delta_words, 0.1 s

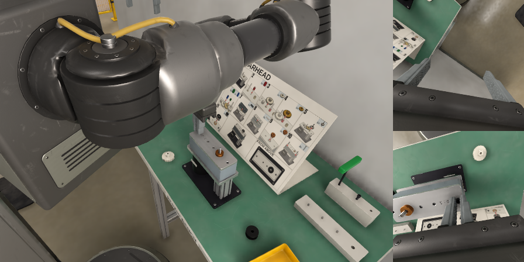R 6 559 614, 0 100 0, -54 0 84, 9. L -178 298 928, 0 100 0, -83 0 55, 110. Base. Camera 1554, 0 68 73, 100 0 0

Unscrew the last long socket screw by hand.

R right 0 open 7 L right 0 B500500500
